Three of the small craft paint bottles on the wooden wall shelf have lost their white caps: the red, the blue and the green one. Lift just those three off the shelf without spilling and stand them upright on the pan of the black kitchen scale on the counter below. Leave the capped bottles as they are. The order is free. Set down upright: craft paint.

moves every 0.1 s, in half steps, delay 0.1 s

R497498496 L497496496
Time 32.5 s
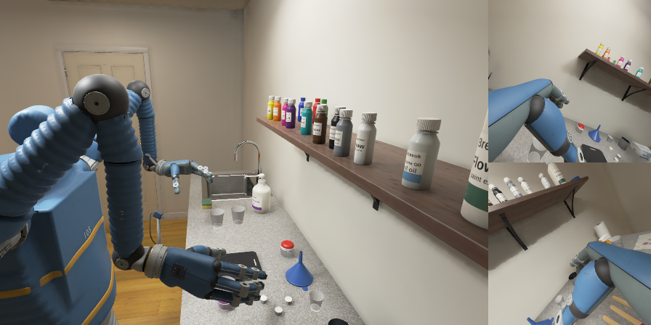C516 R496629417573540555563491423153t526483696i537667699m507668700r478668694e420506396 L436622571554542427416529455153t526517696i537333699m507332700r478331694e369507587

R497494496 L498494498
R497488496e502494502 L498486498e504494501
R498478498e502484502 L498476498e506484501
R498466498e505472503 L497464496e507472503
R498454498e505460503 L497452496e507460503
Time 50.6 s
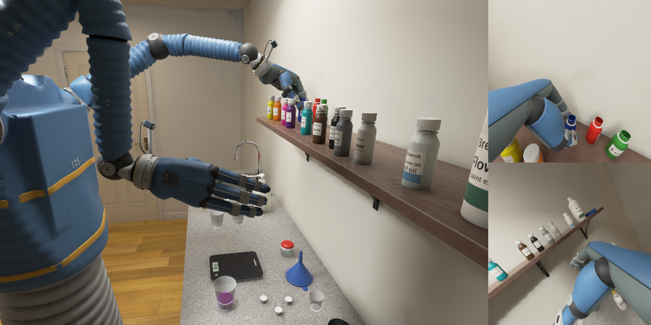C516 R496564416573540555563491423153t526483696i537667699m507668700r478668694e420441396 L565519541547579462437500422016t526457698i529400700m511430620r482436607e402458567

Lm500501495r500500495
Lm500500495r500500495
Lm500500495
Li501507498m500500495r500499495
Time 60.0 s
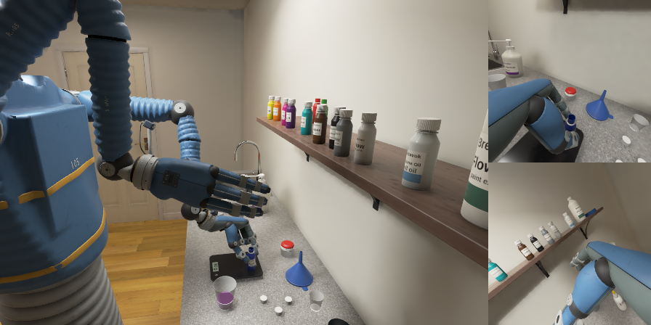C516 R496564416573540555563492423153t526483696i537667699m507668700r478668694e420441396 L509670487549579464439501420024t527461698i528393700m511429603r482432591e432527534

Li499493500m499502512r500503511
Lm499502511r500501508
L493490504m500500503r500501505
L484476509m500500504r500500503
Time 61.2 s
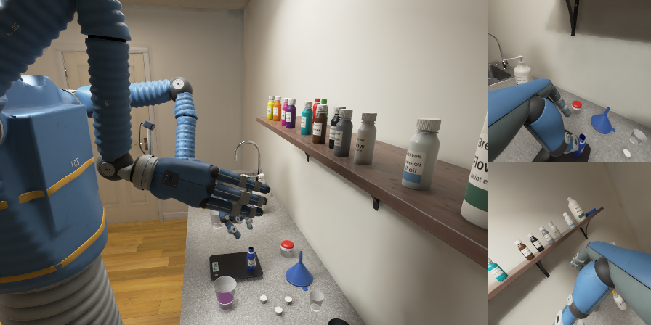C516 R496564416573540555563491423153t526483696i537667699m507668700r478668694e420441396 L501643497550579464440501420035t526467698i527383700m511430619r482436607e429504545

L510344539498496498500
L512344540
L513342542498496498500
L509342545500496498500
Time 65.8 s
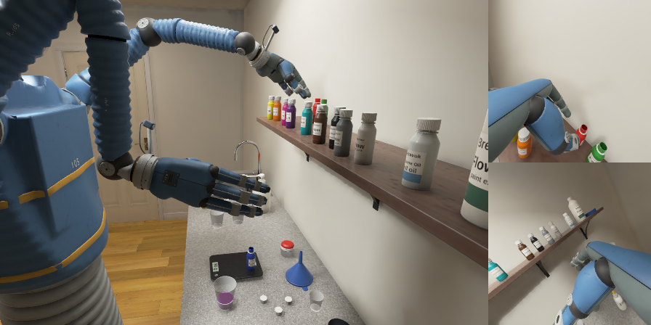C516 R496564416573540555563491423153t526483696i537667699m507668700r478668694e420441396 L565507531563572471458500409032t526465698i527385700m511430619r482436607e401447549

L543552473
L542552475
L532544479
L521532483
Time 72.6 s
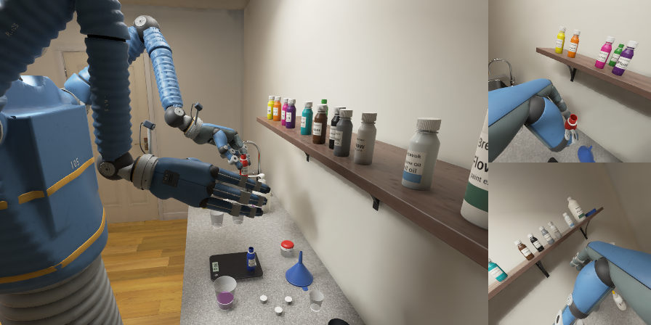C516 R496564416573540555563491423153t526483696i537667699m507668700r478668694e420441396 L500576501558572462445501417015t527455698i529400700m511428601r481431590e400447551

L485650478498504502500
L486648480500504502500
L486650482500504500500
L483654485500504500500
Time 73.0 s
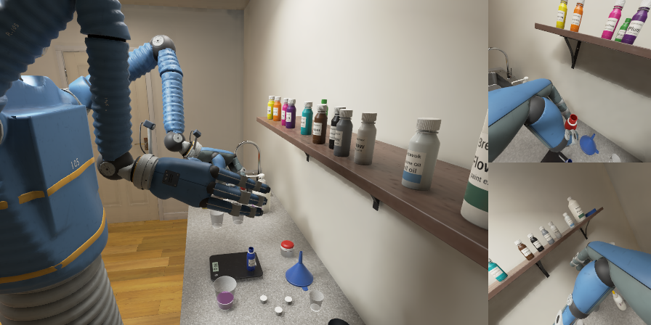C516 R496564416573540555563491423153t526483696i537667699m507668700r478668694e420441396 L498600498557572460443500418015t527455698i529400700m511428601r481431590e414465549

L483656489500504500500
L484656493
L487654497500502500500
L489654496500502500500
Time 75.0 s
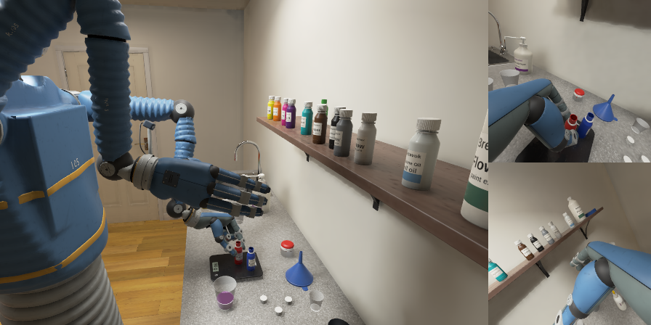C516 R496564416573540555563492423153t526483696i537667699m507668700r478668694e420441396 L495668495555572458440500420015t527455698i529400700m511428601r481431590e431527540

L498508498
L497508496500500498500
L498508498
L498508498
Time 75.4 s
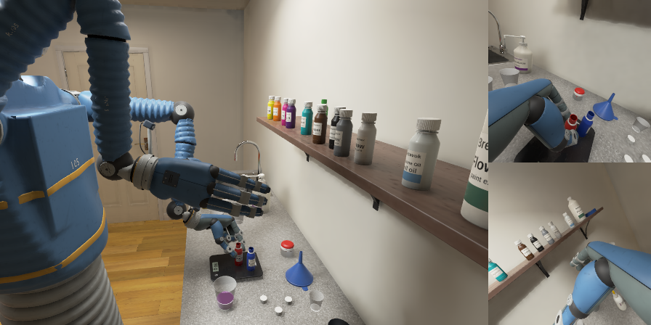C516 R496564416573540555563492423153t526483696i537667699m507668700r478668694e420441396 L495670495555572458440500420015t527455698i529400700m511428601r481431590e431529540

L496496501
Lt498493498
hold
hold
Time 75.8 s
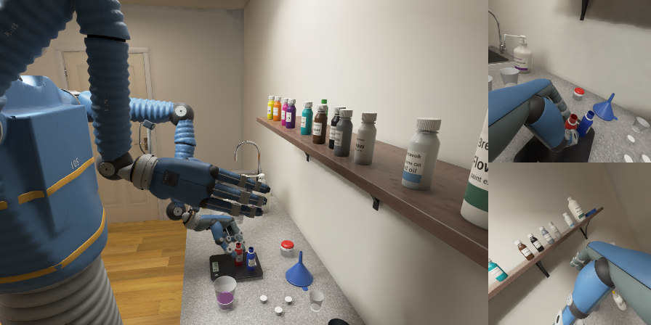C516 R496564416573540555563491423153t526483696i537667699m507668700r478668694e420441396 L495670495556572458440500420015t527455697i529400700m511428601r481431590e431530540

hold
hold
Lt500494499i501506499
Lt500498500i500502500
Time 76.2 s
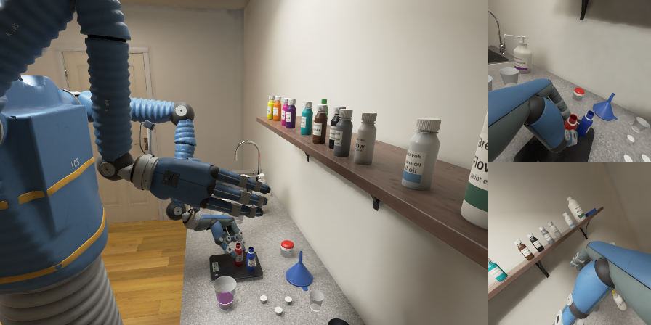C516 R496564416573540555563492423153t526483696i537667699m507668700r478668694e420441396 L495670494556572458440500420015t526455697i529400700m511428601r481431590e431530540

Lt500501500i500499500
Lt500502500i500498500
Lt500503500i500497500
Lt500504500i499496500
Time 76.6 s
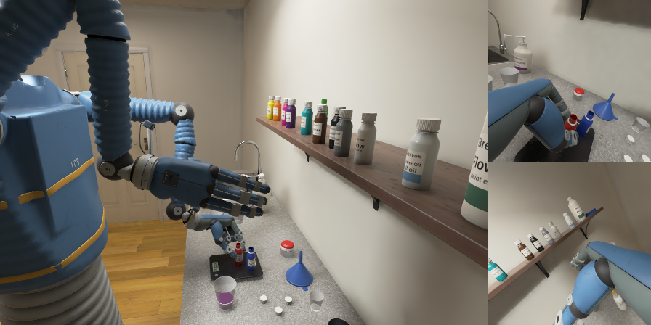C516 R496564416573540555563491423153t526483696i537667699m507668700r478668694e420441396 L495670494556572458440500420018t526456697i529398700m511428601r481431590e431530540

Lt500511500i498487499m500500503r500502507
Lt500509500m500502511r501504510
Lm500501509r501503512
Lm499500510r501501509
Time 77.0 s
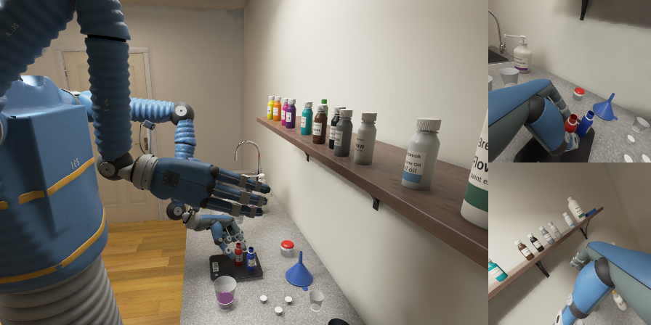C516 R496564416573540555563492423153t526483696i537667699m507668700r478668694e420441396 L495670494556572458440500420032t526465697i527387699m511429605r481434596e431530540

L496494501i500499501m499500509r500500506
L489480506m500500503r500500504
L480462512m500500504
L464434524m500500503
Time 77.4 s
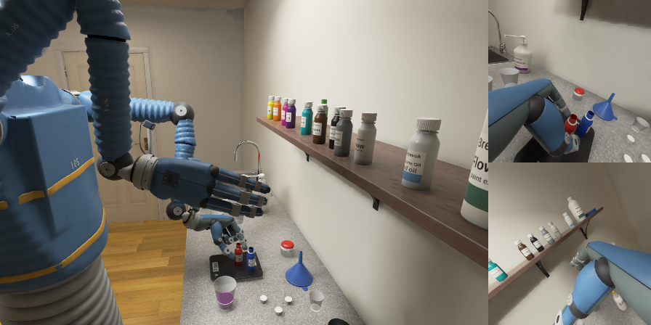C516 R496564416573540555563492423153t526483696i537667699m507668700r478668694e420441396 L495670495556572458440500420035t526467697i527383700m511430616r482435605e431529540

L451410532m500500503
L454384536m500500502
L468364535500498500500i499500500
L490352531500496500500
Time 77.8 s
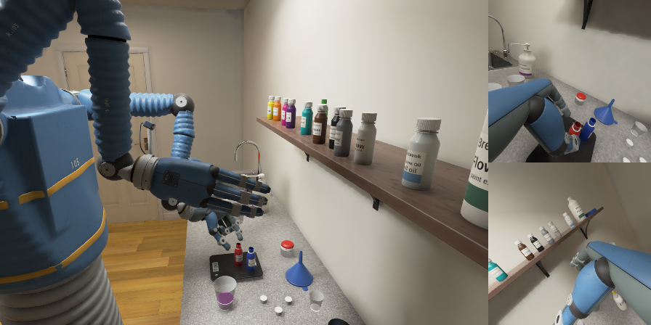C516 R496564416573540555563492423153t526483696i537667699m507668700r478668694e420441396 L489658499556572458440500420035t526467697i527383700m511430619r482435606e431519544

L507348525
L519346521500494500500i500500499
L526344515t500501500
L527342513498494498500
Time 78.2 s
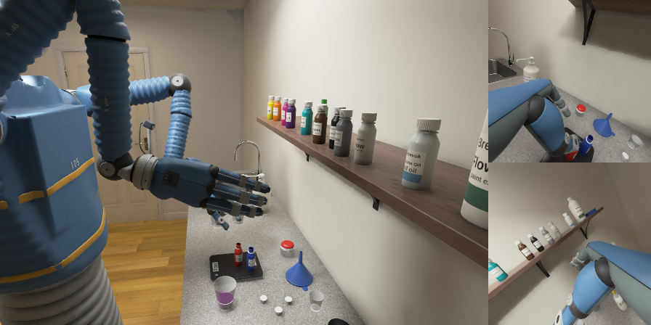C516 R496564416573540555563491423153t526483696i537667699m507668700r478668694e420441396 L489636503557572460442501419035t526467697i526383700m511430619r482435606e427497550

L527342513498494498500i500499500
L524342509498492498500
L526342509500492498500
L526342507500492498500
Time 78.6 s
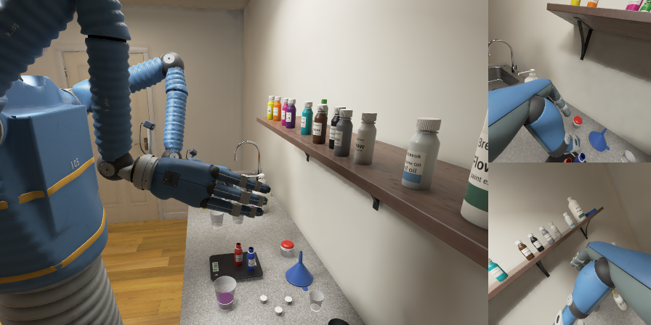C516 R496564416573540555563491423153t526483696i537667699m507668700r478668694e420441396 L493613506558571461445500417036t526468697i527382699m511430619r482435606e419476553

L530342506500492498500t500501500i499499500
L532342508500490498500
L533340512500490498500i500499500
L533340512500490498500
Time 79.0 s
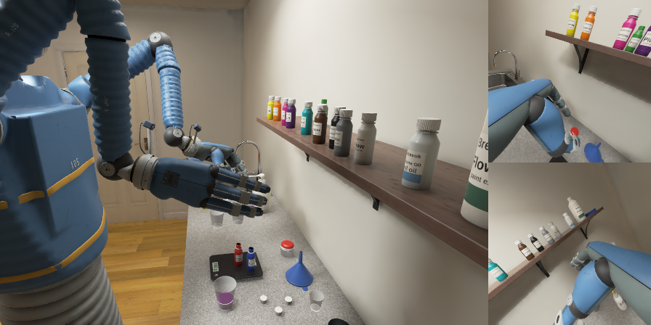C516 R496564416573540555563491423153t526483696i537667699m507668700r478668694e420441396 L498590507560571464449500414037t526469697i526382700m511430619r482435606e407457553

L533340512502490498500t500501500i500499500
L532338508502490498500
L531334504502490498500
L531334502500490498500
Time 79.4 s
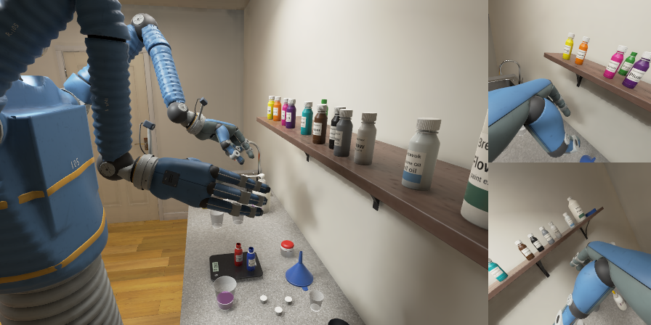C516 R496564416573540555563491423153t526483696i537667699m507668700r478668694e420441396 L504566509563571468454500411038t526469697i527381700m511430619r482435606e394441551

L532336506500490498500t500501500i500499500
L535342509500490498500
L539348512502490498500
L545350511500492498500
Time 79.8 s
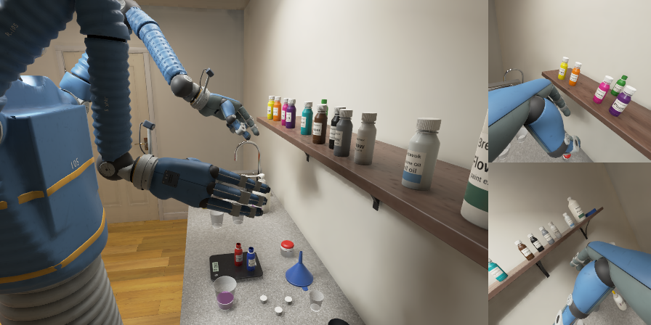C516 R496564416573540555563491423153t526483696i537667699m507668700r478668694e420441396 L509542510565571471459500409039t526470697i527380700m511430619r482435606e380429547

L551352510500492498500i500499500
L561354508500492498500
L570358504501490496500
L582370504501490496500
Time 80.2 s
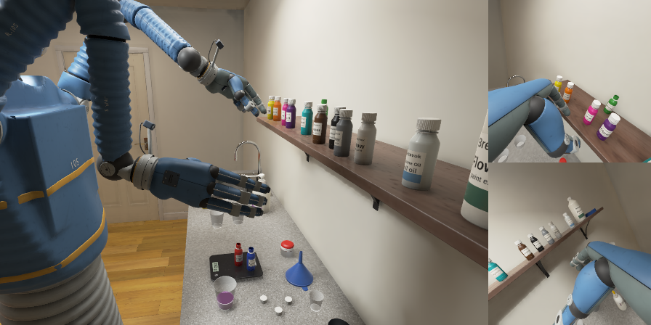C516 R496564416573540555563491423153t526483696i537667699m507668700r478668694e420441396 L517519512566571474463500407040t526471697i527379700m511430619r482435606e374425546

L597382503501492496500t500501500
L611408504499492496500
L626434507
L634470505499494494500
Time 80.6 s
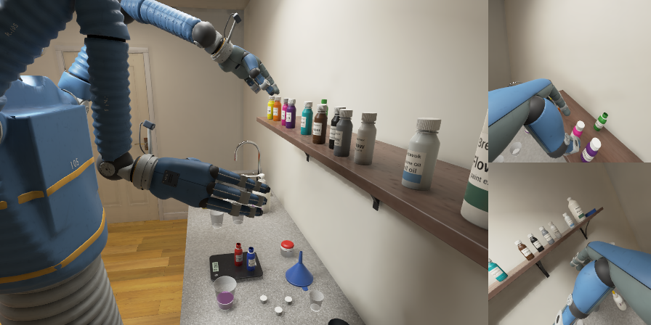C516 R496564416573540555563491423153t526483696i537667699m507668700r478668694e420441396 L531501513566571478468500405040t526471697i527379700m511430619r482435606e379427543

L639498502501494494500
L638518496500494492500
L633526489500494492500
L612526487
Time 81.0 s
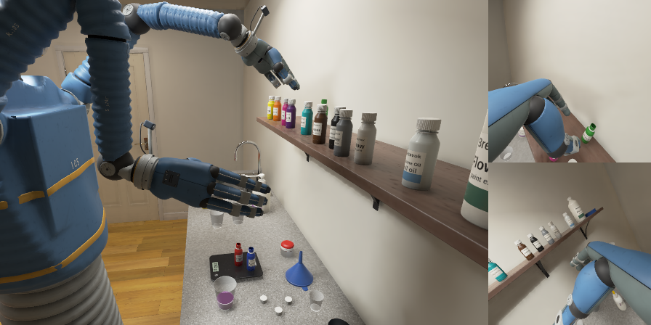C516 R496564416573540555563491423153t526483696i537667699m507668700r478668694e420441396 L553498513566572479471499404041t526471697i527379700m511430619r482435606e395439537

L586522491
L552514495
hold
hold
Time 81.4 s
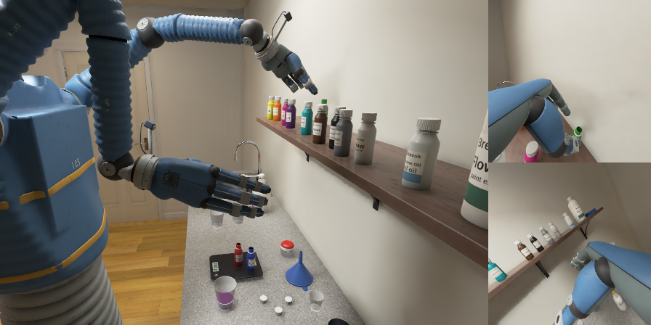C516 R496564416573540555563492423153t526483696i537667699m507668700r478668694e420441396 L569502511567572480473499404041t526471697i527379700m511430619r482435606e408451530

L497500505
hold
hold
L504514499
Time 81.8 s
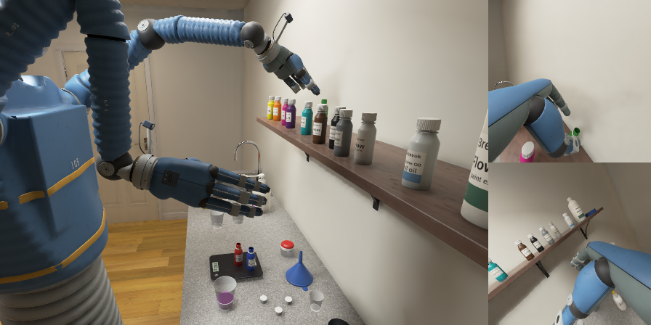C516 R496564416573540555563491423153t526483696i537667699m507668700r478668694e420441396 L570502511569570481473500404041t526471697i527379700m511430619r482435606e408452529

L508530498
L515548495502498498500
L521560494
L524564495
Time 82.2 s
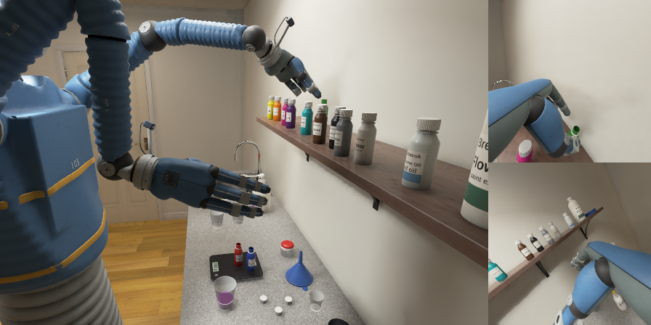C516 R496564416573540555563492423153t526483696i537667699m507668700r478668694e420441396 L572506511569570481473500404041t526471697i527379700m511430619r482435606e410454529

L522564498500500498500
L518554498
L514544497
L505526497
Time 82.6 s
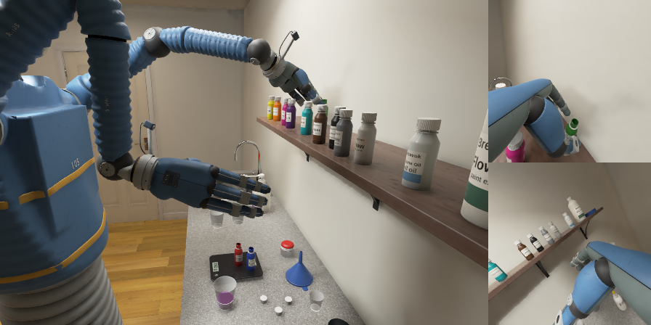C516 R496564416573540555563492423153t526483696i537667699m507668700r478668694e420441396 L576516510569570481473501404041t526471697i527379700m511430619r482435606e414460527

L500512500
hold
Lt500493500i500504500
Lt500492500
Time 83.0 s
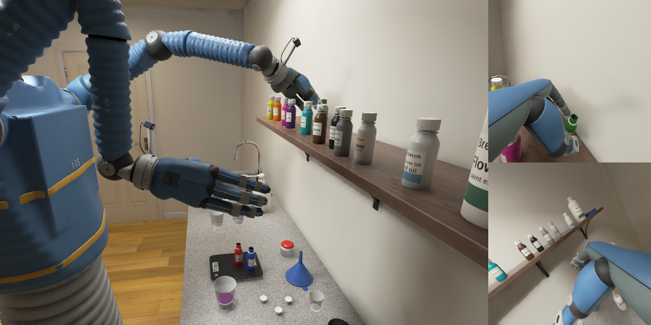C516 R496564416573540555563492423153t526483696i537667699m507668700r478668694e420441396 L578520510570569481473501404041t526471697i527379700m511430619r482435606e416462526

Li500504500
Lt500494500i500504500
Lt500495500i500504500
Lt500495500i500504500
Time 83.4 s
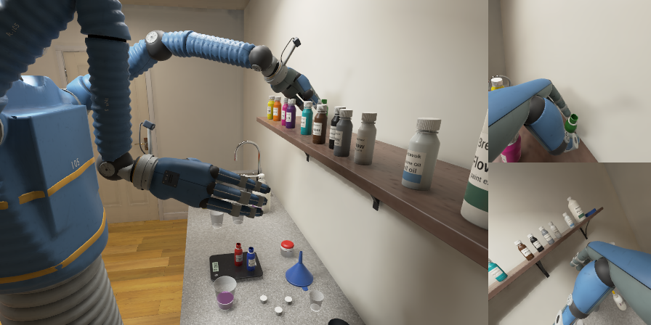C516 R496564416573540555563492423153t526483696i537667699m507668700r478668694e420441396 L578520509570569481473501404031t526463697i527383700m511430619r482435606e416462526

Li500504500
Lt500497500i500504500
Li500505500
Lt500498500i500505500
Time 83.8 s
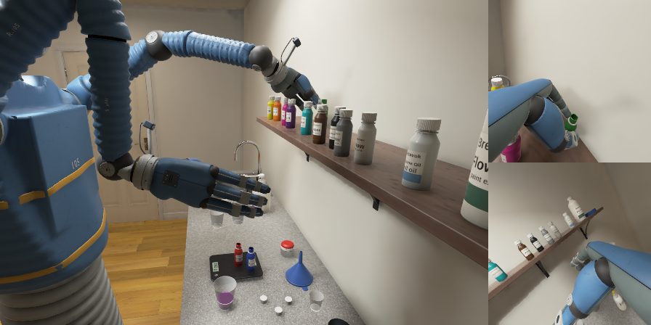C516 R496564416573540555563492423153t526483696i537667699m507668700r478668694e420441396 L578520509570569481473501404023t526458697i527388700m511430619r482435606e416462526

Lt500498500i500505500
Lt500497500i500505500
Li501505500
Lt500497500i501505500
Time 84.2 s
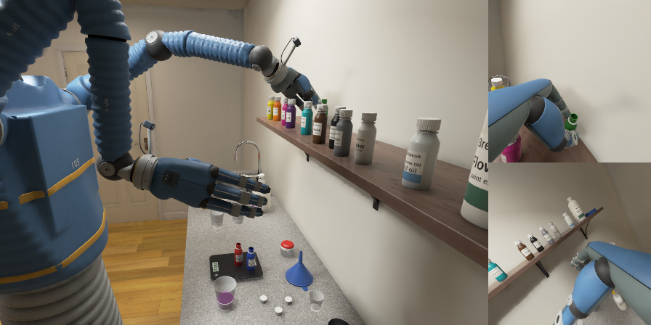C516 R496564416573540555563492423153t526483696i537667699m507668700r478668694e420441396 L578520509570569481473501404019t527456698i528393700m511430619r482435606e416462526

Lt500497500i501505500
Lt500502500i500505500
Lt500499500i500502500
Lt500495499i500504499m500500497r500500497
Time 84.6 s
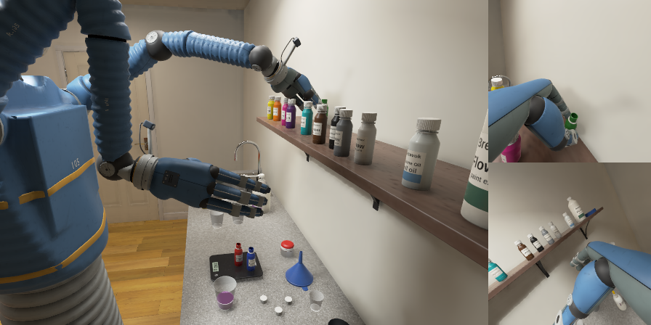C516 R496564416573540555563492423153t526483696i537667699m507668700r478668694e420441396 L578520509570569481473501404015t527455698i529398700m511430619r482435606e416462526

Lt501490498i501506498m500501495r500500495
Lm500501495
Lt501490498i501508498m500500495r500500495
Lm500500495r500500495
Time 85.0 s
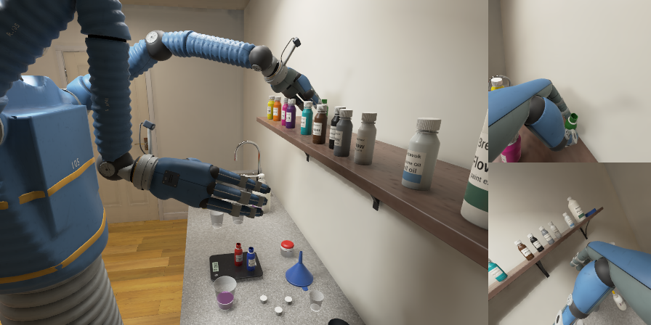C516 R496564416573540555563492423153t526483696i537667699m507668700r478668694e420441396 L578520510570569481473501404013t527454698i529399700m511431615r482435602e416462526

Lm500500495
Lm500500495r500499496
Lm500500495r500499496
hold
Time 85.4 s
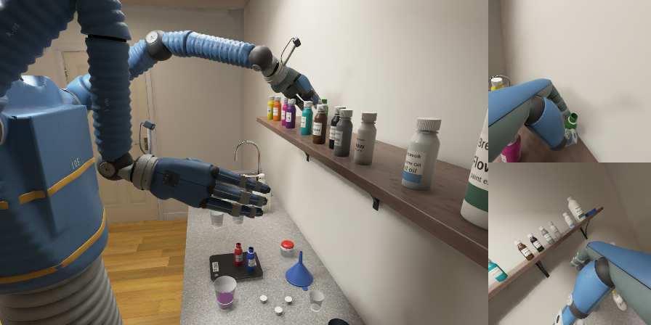C516 R496564416573540555563492423153t526483696i537667699m507668700r478668694e420441396 L578520509570569481473501404013t527454698i529399700m511430609r482435597e416462526

Lm500500495r500499496
hold
Lm500499497r500498497
Lm500498498
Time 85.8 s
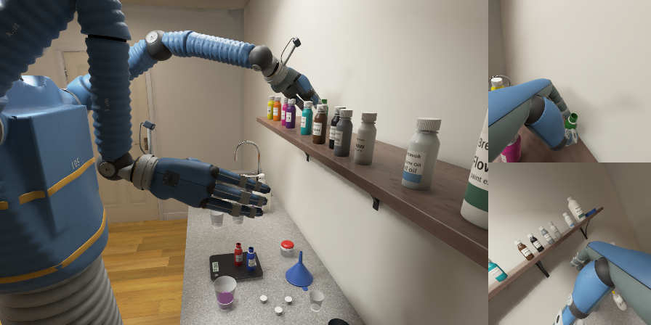C516 R496564416573540555563492423153t526483696i537667699m507668700r478668694e420441396 L578520509570569481473501404013t527454698i529399700m511430603r482433592e416462526

L495496503
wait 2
L489480504
L484462503
L476430501
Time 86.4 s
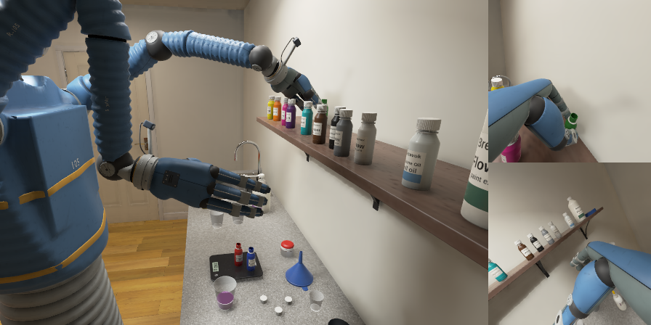C516 R496564416573540555563492423153t526483696i537667699m507668700r478668694e420441396 L577519510570569481473501404014t527454698i529399700m511428601r482432590e416462526

L469402500
L459378498e484474493
L453364497500502500500e476466495
L440370494500504500500
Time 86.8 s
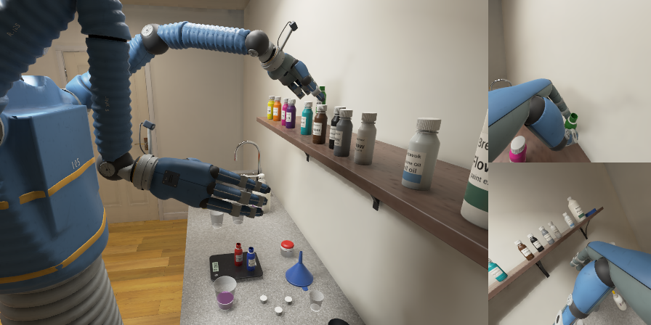C516 R496564416573540555563492423153t526483696i537667699m507668700r478668694e420441396 L574505509570569481473501404014t527454698i529399700m511428601r482432590e412457527

L427390490
L399424486500506500500
L376454482
L355476479500506502500
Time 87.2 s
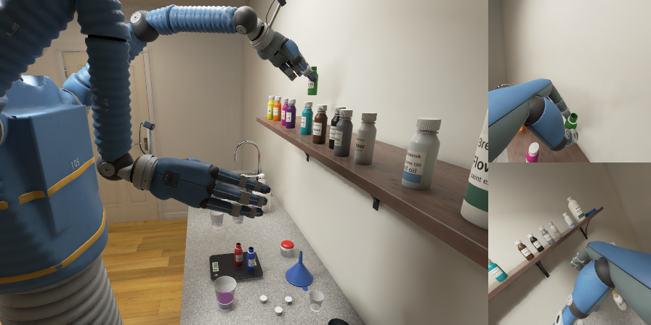C516 R496564416573540555563492423153t526483696i537667699m507668700r478668694e420441396 L563489507570568480471501404014t527454698i529399700m511428601r482432590e403445529

L345488479498506502500
L340492477499508504500e406432538
L344498477499508506500
L351512481499508506500
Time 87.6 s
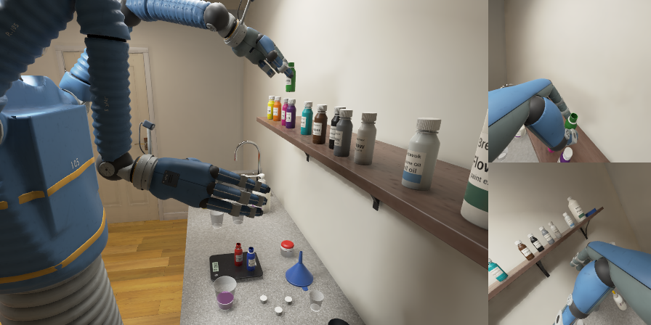C516 R496564416573540555563492423153t526483696i537667699m507668700r478668694e420441396 L540487504571567478468502405014t527454698i529399700m511428601r482432590e385430536

L363532487499508506500
L378566492499508506500
L395598497501508506500
L416626501499510506500
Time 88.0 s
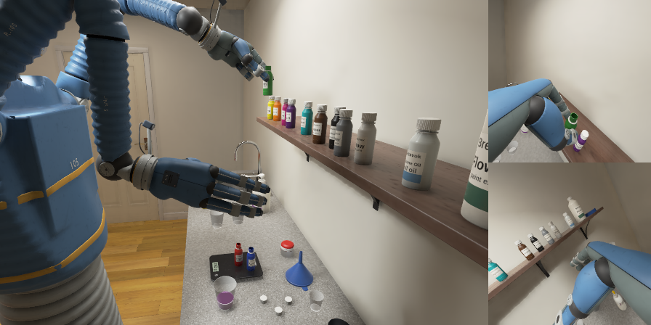C516 R496564416573540555563492423153t526483696i537667699m507668700r478668694e420441396 L519492501569567475464502407014t527454698i529399700m511428601r482432590e370422540

L434644505499510506500
L447652509499510504500
L453654510499510504500
L455652509501510504500
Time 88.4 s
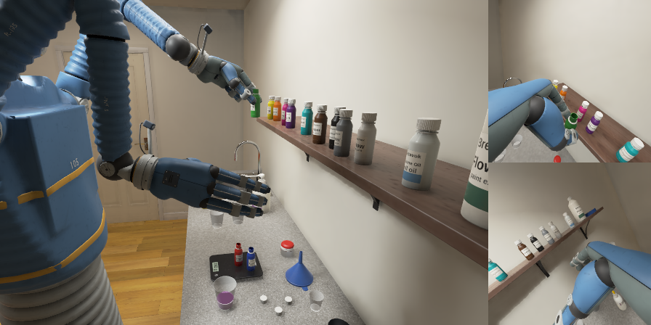C516 R496564416573540555563492423153t526483696i537667699m507668700r478668694e420441396 L510514501568568471460502409014t527454698i529399700m511428601r482432590e368421543

L455650509501508504500
L455650507501508504500
L457650509499508504500
L456652505499508504500
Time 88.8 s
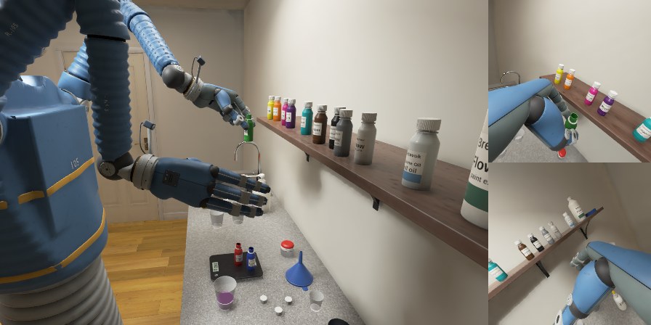C516 R496564416573540555563491423153t526483696i537667699m507668700r478668694e420441396 L504537502566568468455502411014t527454698i529399700m511428601r482432590e375425544

L458652503499508504500
L458654503499508504500
L460652502498510502500
L462652504500510502500
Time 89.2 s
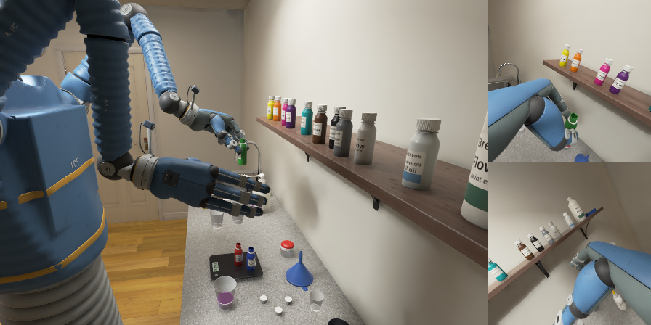C516 R496564416573540555563491423153t526483696i537667699m507668700r478668694e420441396 L498561503563569465451501413014t527454698i529399700m511428601r482432590e387434547

L464652505500510502500
L464654505500508500500
L464658503498508500500
L462662504498506500500
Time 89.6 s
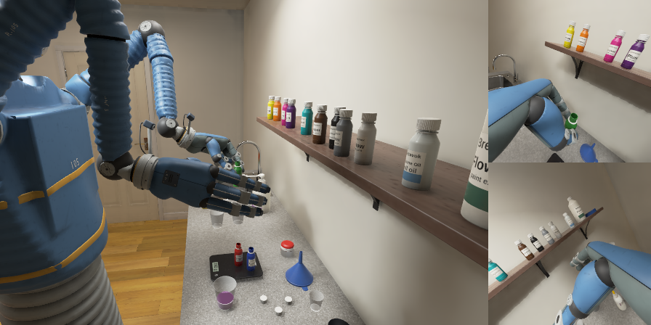C516 R496564416573540555563491423153t526483696i537667699m507668700r478668694e420441396 L493584503561569462447501415014t527454698i529399700m511428601r482432590e402449549

L464664503498506502500
L468664502500506502500
L472660502500506502500
L474652501500506500500
